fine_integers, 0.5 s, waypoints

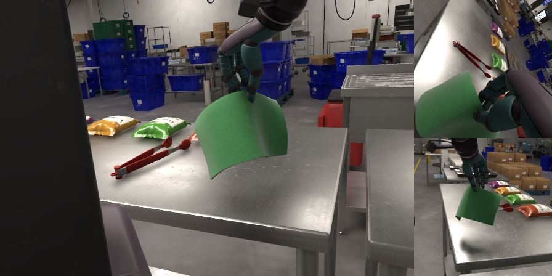R 205 -340 202, 20 -17 -97, 88 46 10, 5, tips 15 36 125, 21 57 125, 4 56 125, -13 50 122, -27 52 109. Camera -332 -66 297, 90 -33 -27, -36 -93 -7
20509,-34015,20211,15128,24510,-537,519,1492,3609,12470,2105,5703,12537,405,5552,12535,-1295,5036,12202,-2715,5203,10939

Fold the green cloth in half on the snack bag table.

23095,-34762,20369,14722,23835,5151,283,1515,3814,12395,2088,5571,12506,408,5503,12476,-1289,5050,12186,-2749,5249,10940
